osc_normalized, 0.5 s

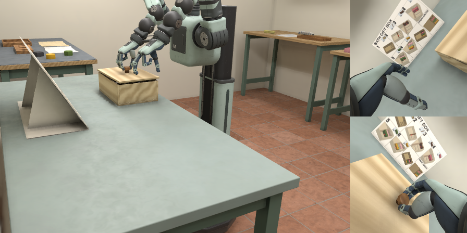R 415 52 127, 2 2 -100, 100 -5 2, 20, tips 12 23 104, 21 57 105, 5 54 105, -8 36 47. L 429 310 165, 0 0 -100, -100 0 0, 76, tips 12 5 104, 20 -84 105, 5 -83 105, -8 -34 56. Base. Camera 915 1430 423, -45 -83 -34, -88 47 2

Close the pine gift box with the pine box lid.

[0.002, 0.006, -0.008, -0.001, -0.010, -0.116, 0.87, 0.010, 0.001, 0.000, -0.003, -0.006, -0.006, 0.000, 0.000, 0.000, 0.000, 0.000, 0.000, 0.000, 0.000, 0.000, 0.000, 0.000, 0.000, -0.89, 0.000, 0.000, 0.000, 0.000, 0.000, 0.000, 0.000, 0.000, 0.000, 0.000, 0.000, 0.000, 0.000, 0.000, 0.000]
